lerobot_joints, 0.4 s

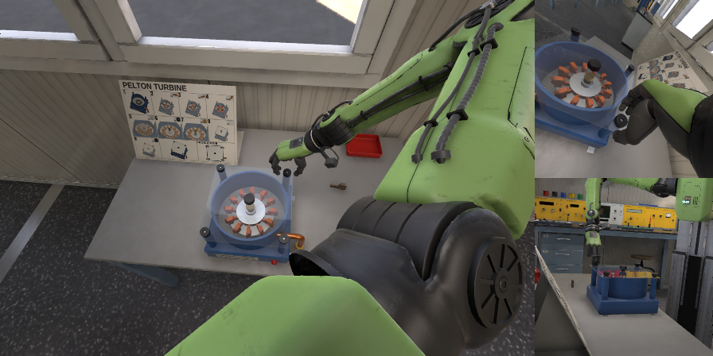R joints -52 108 113 1 75, 386 -334 174, 0 1 -100, 76 65 0, 40, tips 15 19 124, 24 74 125, 6 74 125, -10 40 66. Torso joints 757. Base. Head -37 57. Camera 105 -43 759, 43 -33 -84, -61 -80 0
{"j1.pos": -52.2, "j2.pos": 107.6, "j3.pos": 113.1, "j4.pos": 1.3, "j5.pos": 75.3, "grip.pos": 42, "thumb_x.pos": 15.1, "thumb_y.pos": 19.1, "thumb_z.pos": 124.2, "index_x.pos": 24.0, "index_y.pos": 74.1, "index_z.pos": 125.5, "middle_x.pos": 5.9, "middle_y.pos": 74.4, "middle_z.pos": 125.1, "ring_x.pos": -9.7, "ring_y.pos": 40.4, "ring_z.pos": 65.8, "t1.pos": 757.2, "forward.pos": 0.0, "left.pos": 0.0, "turn_left.pos": 0.0, "pan.pos": -37.3, "tilt.pos": 57.3}

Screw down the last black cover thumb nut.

{"j1.pos": -54.1, "j2.pos": 113.5, "j3.pos": 110.0, "j4.pos": 9.7, "j5.pos": 65.9, "grip.pos": 42, "thumb_x.pos": 15.0, "thumb_y.pos": 19.2, "thumb_z.pos": 124.2, "index_x.pos": 23.9, "index_y.pos": 74.6, "index_z.pos": 125.5, "middle_x.pos": 5.9, "middle_y.pos": 74.3, "middle_z.pos": 125.0, "ring_x.pos": -9.7, "ring_y.pos": 40.2, "ring_z.pos": 65.5, "t1.pos": 757.2, "forward.pos": -0.2, "left.pos": 0.0, "turn_left.pos": 0.0, "pan.pos": -37.3, "tilt.pos": 57.3}
